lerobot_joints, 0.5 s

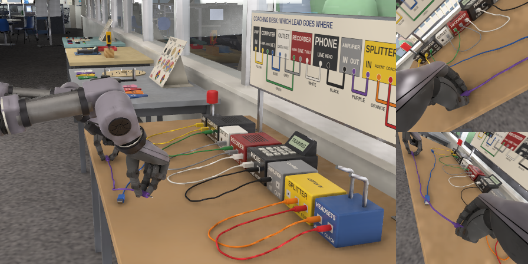R joints 7 7 91 34 -72 -39, 485 -233 883, -6 7 -100, 78 62 0, 7, tips 15 36 124, 21 58 125, 5 58 125, -12 43 55, -28 40 51. L joints -3 -3 85 -5 -47 3, 455 252 815, -3 0 -100, -100 -3 3, 11, tips 15 -34 125, 22 -60 125, 5 -60 126, -11 -40 66, -27 -37 59. Torso joints 603. Base. Camera 321 -1259 1291, 27 93 -26, 96 -28 0
{"right_j1.pos": 6.8, "right_j2.pos": 7.1, "right_j3.pos": 91.3, "right_j4.pos": 34.1, "right_j5.pos": -72.2, "right_j6.pos": -38.9, "right_grip.pos": 7, "right_thumb_x.pos": 14.7, "right_thumb_y.pos": 36.2, "right_thumb_z.pos": 124.1, "right_index_x.pos": 21.4, "right_index_y.pos": 57.9, "right_index_z.pos": 125.4, "right_middle_x.pos": 5.0, "right_middle_y.pos": 57.7, "right_middle_z.pos": 125.0, "right_ring_x.pos": -11.8, "right_ring_y.pos": 42.7, "right_ring_z.pos": 55.4, "right_little_x.pos": -27.7, "right_little_y.pos": 39.9, "right_little_z.pos": 50.8, "left_j1.pos": -2.9, "left_j2.pos": -3.2, "left_j3.pos": 85.4, "left_j4.pos": -5.0, "left_j5.pos": -47.3, "left_j6.pos": 3.0, "left_grip.pos": 11, "left_thumb_x.pos": 14.8, "left_thumb_y.pos": -34.2, "left_thumb_z.pos": 124.9, "left_index_x.pos": 21.6, "left_index_y.pos": -60.0, "left_index_z.pos": 125.4, "left_middle_x.pos": 5.0, "left_middle_y.pos": -59.8, "left_middle_z.pos": 125.5, "left_ring_x.pos": -11.3, "left_ring_y.pos": -40.0, "left_ring_z.pos": 66.4, "left_little_x.pos": -27.0, "left_little_y.pos": -37.4, "left_little_z.pos": 59.3, "t1.pos": 603.4, "forward.pos": 0.0, "left.pos": 0.0, "turn_left.pos": 0.0}

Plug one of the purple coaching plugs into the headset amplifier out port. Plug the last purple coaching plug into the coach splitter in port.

{"right_j1.pos": 6.8, "right_j2.pos": 7.1, "right_j3.pos": 91.3, "right_j4.pos": 34.1, "right_j5.pos": -72.2, "right_j6.pos": -38.9, "right_grip.pos": 0, "right_thumb_x.pos": 17.1, "right_thumb_y.pos": 57.6, "right_thumb_z.pos": 115.9, "right_index_x.pos": 20.4, "right_index_y.pos": 45.1, "right_index_z.pos": 120.4, "right_middle_x.pos": 5.0, "right_middle_y.pos": 47.0, "right_middle_z.pos": 120.0, "right_ring_x.pos": -11.5, "right_ring_y.pos": 41.9, "right_ring_z.pos": 56.0, "right_little_x.pos": -27.5, "right_little_y.pos": 40.0, "right_little_z.pos": 50.7, "left_j1.pos": -3.1, "left_j2.pos": -3.3, "left_j3.pos": 85.5, "left_j4.pos": -5.2, "left_j5.pos": -47.4, "left_j6.pos": 3.0, "left_grip.pos": 0, "left_thumb_x.pos": 17.7, "left_thumb_y.pos": -57.6, "left_thumb_z.pos": 115.6, "left_index_x.pos": 20.4, "left_index_y.pos": -49.1, "left_index_z.pos": 121.9, "left_middle_x.pos": 5.0, "left_middle_y.pos": -49.1, "left_middle_z.pos": 121.1, "left_ring_x.pos": -11.3, "left_ring_y.pos": -40.0, "left_ring_z.pos": 63.5, "left_little_x.pos": -27.0, "left_little_y.pos": -37.4, "left_little_z.pos": 56.3, "t1.pos": 603.3, "forward.pos": 0.1, "left.pos": -0.1, "turn_left.pos": 0.0}
